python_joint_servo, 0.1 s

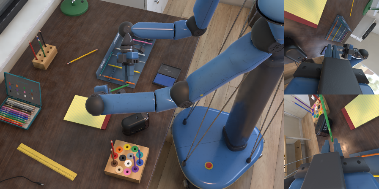R joints 6 4 93 48 -93 -44, 487 -92 147, 12 74 -67, 71 -53 -47, 17. L joints -5 35 58 48 -100 5, 589 4 204, -21 -71 -67, 0 -69 73, 6. Torso joints 739. Base. Camera 564 850 1357, -8 -57 -82, -98 18 -2
right.servo_j([0.108, 0.071, 1.624, 0.841, -1.615, -0.770])
right.gripper.move(0.017)
left.servo_j([-0.094, 0.609, 1.008, 0.831, -1.739, 0.095])
left.gripper.move(0.006)
torso.move(0.739)
base.move(0.000, 0.000, 0.000)

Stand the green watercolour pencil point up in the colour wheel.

right.servo_j([0.127, 0.036, 1.706, 0.767, -1.622, -0.618])
left.servo_j([-0.098, 0.559, 1.220, 0.693, -1.735, 0.144])
left.gripper.move(0.000)
